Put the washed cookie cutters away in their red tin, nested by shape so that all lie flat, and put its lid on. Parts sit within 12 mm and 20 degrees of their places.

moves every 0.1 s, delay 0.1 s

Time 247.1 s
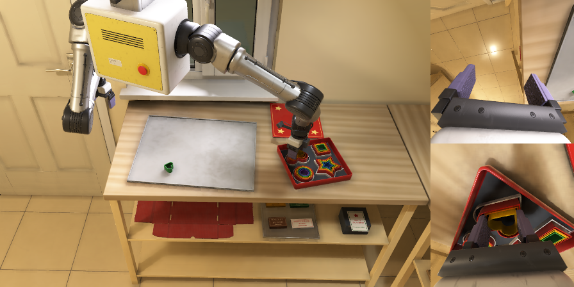C543 R588823573500600500557500582051e574713524 L372797628500600500591500460094e373752546

hold
hold
hold
R500498500
R500493500
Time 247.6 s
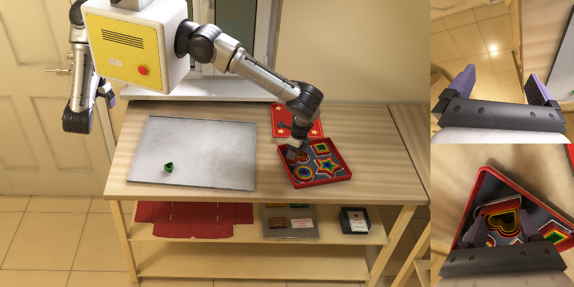C543 R588823573500600500557500582061e574713524 L372797628500600500591500460094e373752546

R500487499
R499481499
R492479498
R478483497500501500500
R464490495500502500500
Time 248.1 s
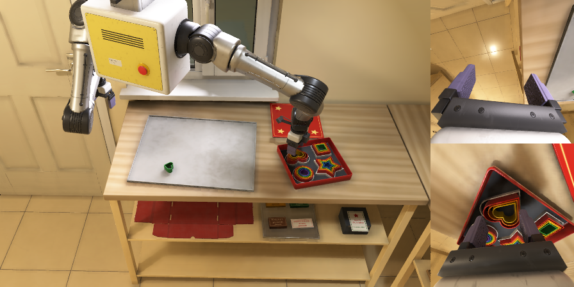C543 R586815573500600500557500582061e576706522 L372797628500600500591500460094e373752546

R455496494500503500500
R451499494500503500497
R449500494500503500500
R449500495500503501500
R450500494500503501497
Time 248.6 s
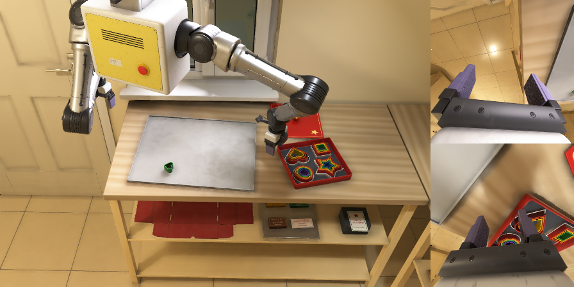C543 R561813569500600500561499579058e576703519 L372797628500600500591500460094e373752546

R450499494500503500500
R449498493500503500497
R449498493
R450500493500502500496
R449501493500503500500
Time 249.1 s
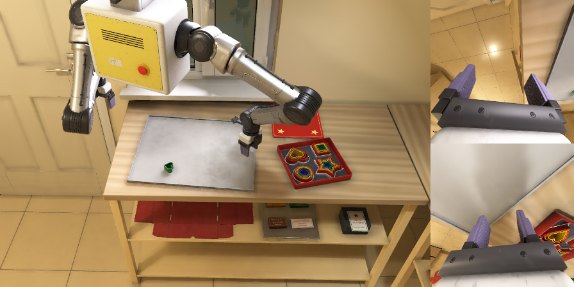C543 R534812566500600501565499576049e571711516 L372797628500600500591500460094e373752546

R449501494499503500500
R449501494500503501500
R448501494500503501500
R448501494500503500500
R448501495500503500500
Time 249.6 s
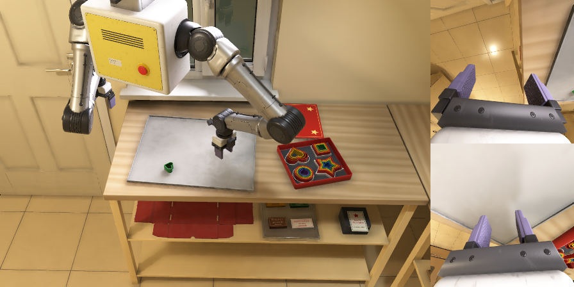C543 R507813563500600500569500572048e559727510 L372797628500600500591500460094e373752546

R449501494500503500500
R449500492500503500500
R449500491500503500500
R450500492500502500500
R453501494500502500500
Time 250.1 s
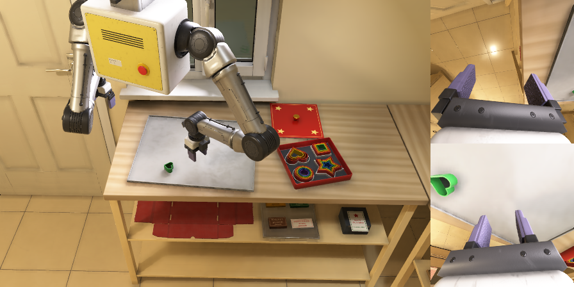C543 R480813559500600500573500568048e539742505 L372797628500600500591500460094e373752546

R455502494500503500500e464518497
R459502495e466515499
R465503496500502500500
R470505496
R475507497500501501500
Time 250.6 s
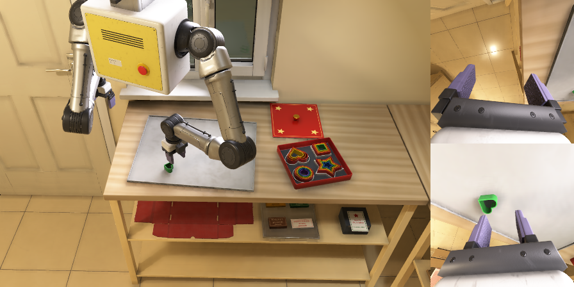C543 R458814556500600500576499565048e519751503 L372796628500600500591500460094e373752546

R482508499500501500500
R490508500
R496507500
R499505500
hold
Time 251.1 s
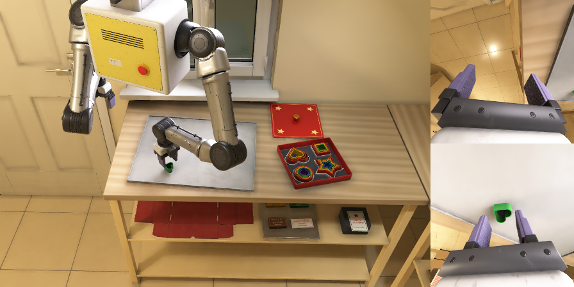C543 R451818556500600500577499564048e512754504 L372797628500600500591500460094e373752546

R500501500
R500501499
hold
hold
hold
R501502501
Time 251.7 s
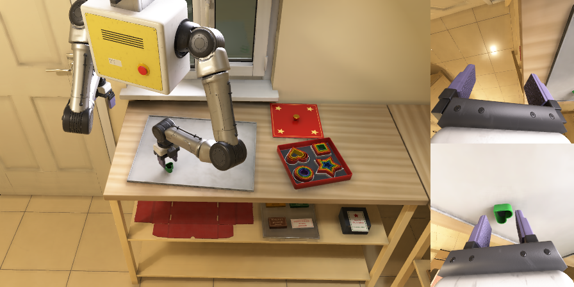C543 R451819556500600500577499564048e511754504 L372797628500600500591500460094e373752546

R501505501
R502509502
R502511501
R501510501
R500508499
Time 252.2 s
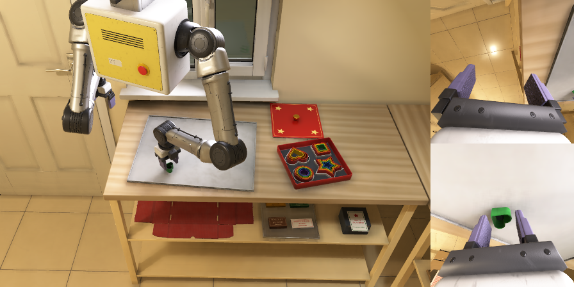C543 R452823556500600500577499564048e512754505 L372797628500600500591500460094e373752546

R500506500
R500504500
R500503500
hold
hold
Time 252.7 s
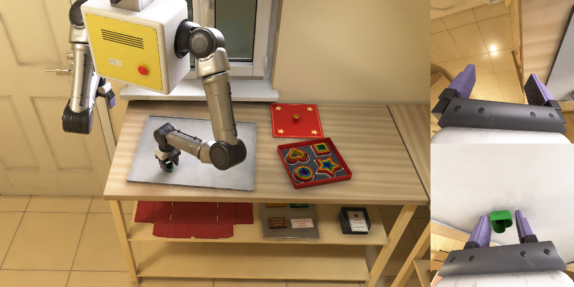C543 R452825556500600500577499564048e511755505 L372797628500600500591500460094e373752546

R500500500500500501497
hold
hold
hold
R500500500500500500497
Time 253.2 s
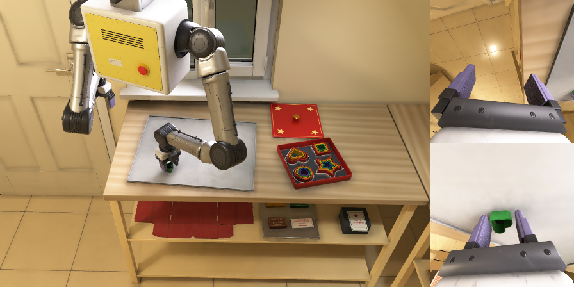C543 R452825556499600500577500564045e512755505 L372797628500600500591500460094e373752546

R500500500500500499497
hold
R500500500500500500497
hold
R500500500500500500497
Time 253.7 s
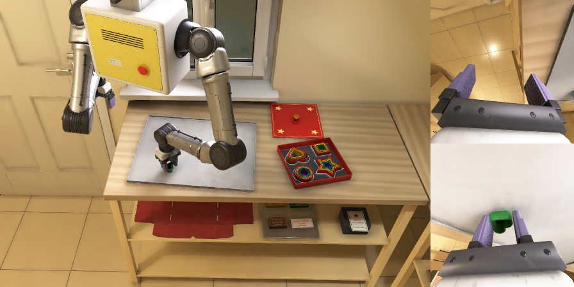C543 R452825556500600500577500564039e511755505 L372797628500600500591500460094e373752546

hold
R500500500500500500497
hold
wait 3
R500495500
R500489500
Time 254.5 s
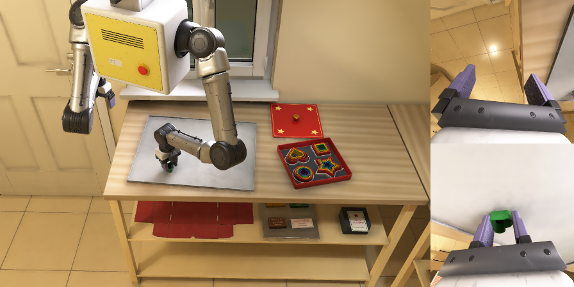C543 R452825556500600500577500564036e511755505 L372797628500600500591500460094e373752546

R501481500
R503476500
R514476501500504500500
R528480504500507500500
R542488506500510500500
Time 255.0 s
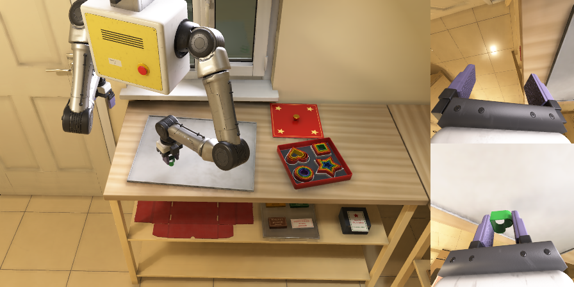C543 R456814556500600501579500561036e514752503 L372796628500600500591500460094e373752546

R550495506500512500500e537484498
R552498506500513500500e539482500
R553499507500513500500
R552499507500513500500
R552499508500513500500
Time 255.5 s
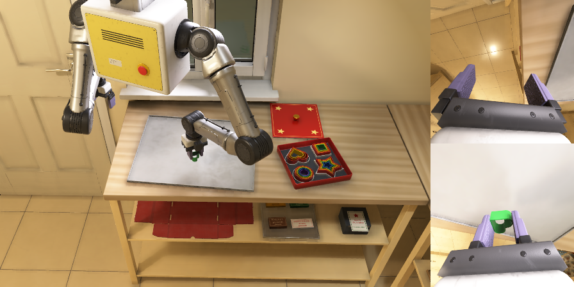C543 R482812560500600500591500542036e533743501 L372796628500600500591500460094e373752546

R552500507500513500500
R552501506500513499500
R552501506500513499500
R551501507500513500500
R552500507500513500500
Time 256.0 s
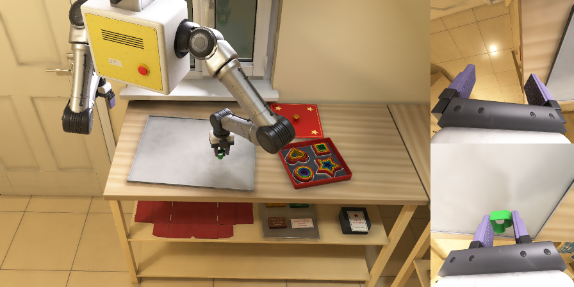C543 R510812563500600500598500519036e550731502 L372797628500600500591500460094e373752546

R553500506500513500500
R552499506500513500500
R552499507500513500500
R551499508500513500500
R551500508500513499500
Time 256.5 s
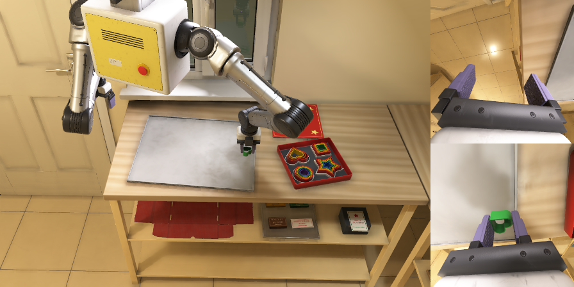C543 R538812567500600500600500495036e563717507 L372797628500600500591500460094e373752546

R551499507500513499500
R550498505500513500500
R551498505500513500500
R551499506500513500500
R548500507500512500500
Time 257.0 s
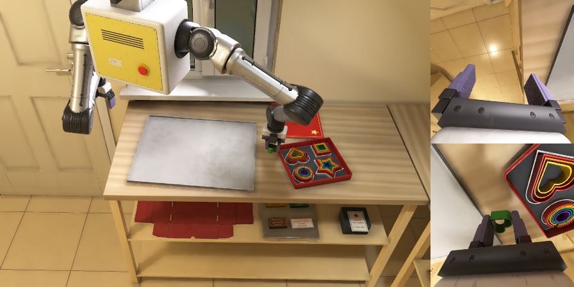C543 R565811570500600500596500471036e570708512 L372797628500600500591500460094e373752546

R544501506500511500500
R539502505500510500500
R533504505500509499500
R527507504500507499500
R521509503500505500500
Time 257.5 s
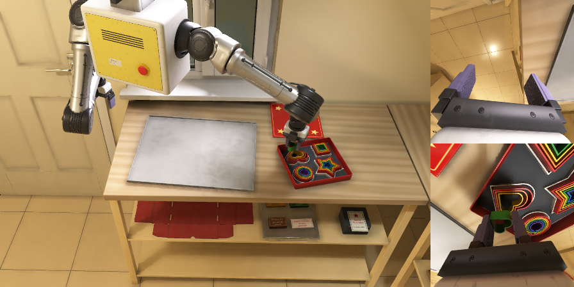C543 R586813573500600500588500453036e572709515 L372797628500600500591500460094e373752546

R513509502500503500500
R506509501
R502507500500501499500
R501504499
R500502499
